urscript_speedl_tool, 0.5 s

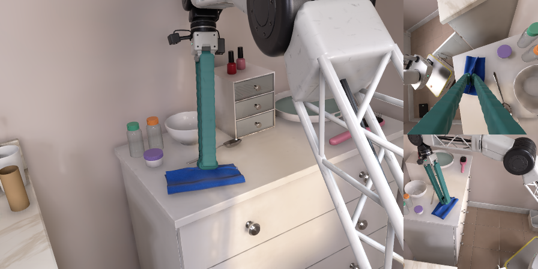R -24 468 858, -4 92 -39, -17 38 91, 2. Camera 1342, -3 42 91, 100 8 0

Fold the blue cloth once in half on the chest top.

speedl(in_tool([0.000, 0.046, -0.003, 0.00, 0.00, 0.00]), a=5)
rq_move(255)
